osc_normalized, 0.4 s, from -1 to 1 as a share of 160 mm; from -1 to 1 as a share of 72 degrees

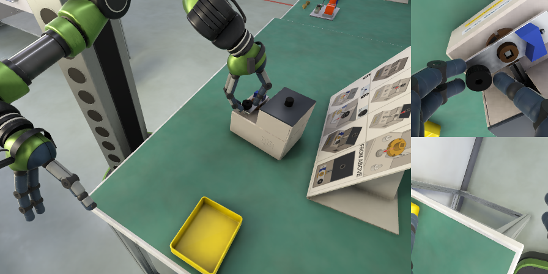R 161 -571 95, 42 -42 -80, -90 -13 -41, 126, tips 0 -75 146, 12 74 147, -12 74 147. L 465 -204 115, 16 -8 -98, 91 40 11, 28, tips 0 23 145, 12 -22 146, -12 -22 146. Base. Camera 479 -709 522, -16 65 -74, 97 24 0

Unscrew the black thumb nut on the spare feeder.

[0.000, 0.000, 0.000, 0.000, 0.000, 0.000, -1.00, 0.000, 0.000, 0.000, 0.000, 0.000, 0.000, 0.000, 0.000, 0.000, 0.003, 0.002, 0.002, 0.016, -0.006, -0.065, 0.57, 0.000, 0.000, 0.000, 0.000, 0.000, 0.000, 0.000, 0.000, 0.000, 0.000, 0.000, 0.000]
